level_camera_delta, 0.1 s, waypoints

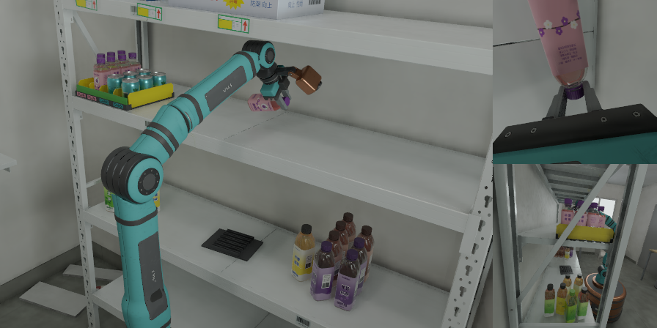R 152 443 1558, 46 76 45, 34 -62 71, 30. Base. Camera 1043, 2 40 92, 100 -5 0

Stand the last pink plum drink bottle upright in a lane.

R411506498499502502490 B500499500
